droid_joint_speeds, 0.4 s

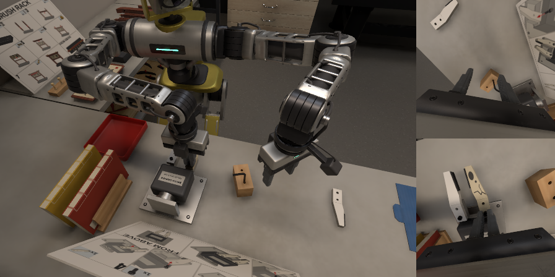R joints 100 -10 -94 67 101 -88 84, 420 128 84, 1 0 -100, 12 99 1, 9. L joints 115 59 -104 85 102 -99 -117, 470 363 151, 0 0 -100, 61 -79 0, 55. Torso joints 252. Base. Camera 774 269 638, -62 -14 -77, -18 98 -4

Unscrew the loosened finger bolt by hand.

[-0.09, 0.01, 0.09, 0.00, -0.11, -0.06, -2.23, 0.95, -0.01, 0.01, 0.00, 0.01, -0.01, 0.02, 0.00, 0.50, 0.008, 0.000, 0.000, 0.000]
